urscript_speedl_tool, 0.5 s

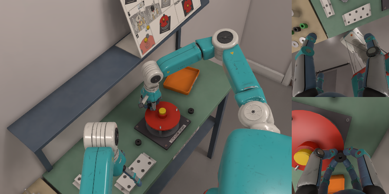R -34 1001 792, -7 100 6, -31 -8 95, 21, tips 0 -18 123, 18 0 123, 0 17 123, -17 0 123. L -131 778 359, 0 100 0, 27 0 96, 126, tips 0 73 123, 73 0 123, 0 -73 123, -73 0 123. Camera 1100, -4 77 64, 100 5 0

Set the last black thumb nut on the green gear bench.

speedl(in_tool([0.000, 0.001, -0.001, 0.00, -0.01, -2.03]), a=5) # right
rq_move(241) # right
set_thumb([0.000, 0.000, 0.000]) # right
set_index([0.000, 0.000, 0.000]) # right
set_middle([0.000, 0.000, 0.000]) # right
set_ring([0.000, 0.000, 0.000]) # right
speedl(in_tool([0.000, 0.000, 0.000, 0.00, 0.00, 0.00]), a=5) # left
rq_move(0) # left
set_thumb([0.000, 0.000, 0.000]) # left
set_index([0.000, 0.000, 0.000]) # left
set_middle([0.000, 0.000, 0.000]) # left
set_ring([0.000, 0.000, 0.000]) # left
